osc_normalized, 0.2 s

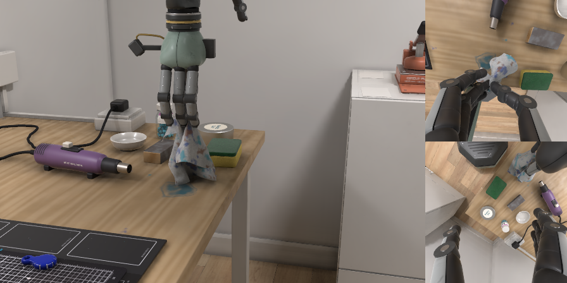R 549 110 289, 0 0 -100, 0 100 0, 126, tips 0 -75 145, 23 74 147, 0 74 147, -23 74 147. L 421 236 133, 0 0 -100, 73 -68 0, 0, tips 0 0 140, 23 -25 146, 0 -14 149, -23 -24 146. Camera -371 639 366, 82 -48 -31, -50 -86 -1

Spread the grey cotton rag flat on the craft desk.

[0.000, 0.000, 0.000, 0.000, 0.000, 0.000, -1.00, 0.000, 0.000, 0.000, 0.000, 0.000, 0.000, 0.000, 0.000, 0.000, 0.000, 0.000, 0.000, -0.057, 0.061, -0.045, 0.000, 0.000, 0.000, 1.00, 0.000, 0.000, 0.000, 0.000, 0.000, 0.000, 0.000, 0.000, 0.000, 0.000, 0.000, 0.000]
